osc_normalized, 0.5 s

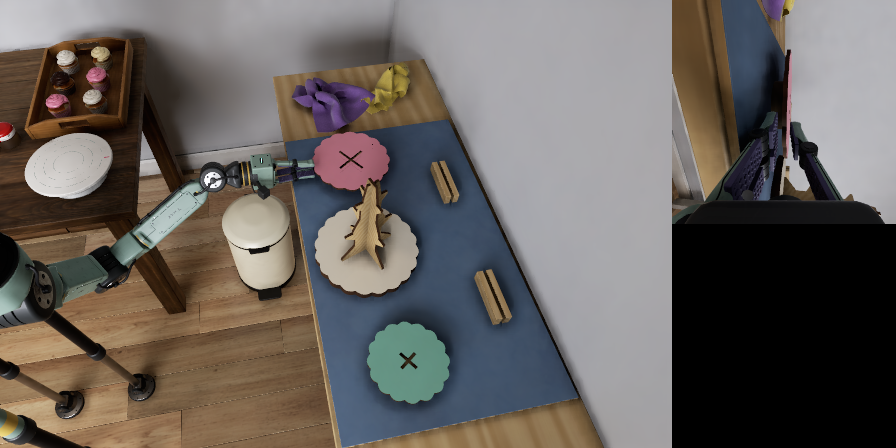R 805 368 38, 100 2 -9, 9 1 100, 15. Base. Camera 716 -473 999, 11 55 -82, 98 -19 0

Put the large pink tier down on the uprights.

[0.143, 0.001, -0.009, 0.000, 0.000, 0.000, 0.75, 0.000, 0.000, 0.000]
